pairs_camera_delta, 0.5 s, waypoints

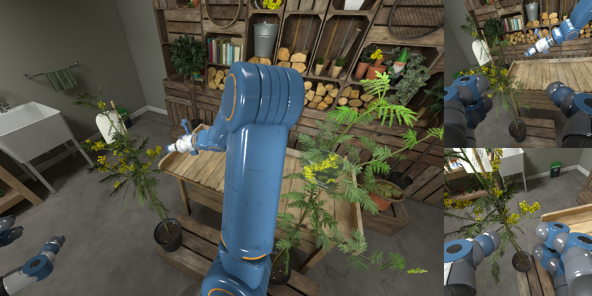R -180 -15 692, -77 6 64, 58 -35 73, 37, tips 0 -31 115, 15 29 116, -15 29 116. L -325 154 283, 20 -50 85, 97 23 -9, 65, tips 0 45 116, 15 -43 117, -15 -43 117. Camera 1772, 0 -76 -65

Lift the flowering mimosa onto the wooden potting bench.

R: position x=-26 y=+126 z=+136 rotation rx=-21.0 ry=+23.0 rz=+12.5 grip=+4 thumb thumb_x=+0 thumb_y=-3 thumb_z=+1 index index_x=+0 index_y=+3 index_z=+1 middle middle_x=+0 middle_y=+3 middle_z=+1 | L: position x=-2 y=+18 z=+105 rotation rx=-0.7 ry=+0.4 rz=-4.0 grip=+1 thumb thumb_x=+0 thumb_y=+1 thumb_z=+0 index index_x=+0 index_y=+0 index_z=+0 middle middle_x=+0 middle_y=+0 middle_z=+0
